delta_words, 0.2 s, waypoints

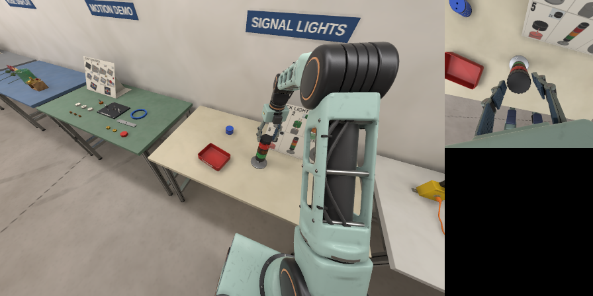R 228 540 539, 0 100 0, 100 0 7, 69. Base. Camera 762, 0 76 65, 100 0 0

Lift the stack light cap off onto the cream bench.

R right 0 tipaway 0 B500500500
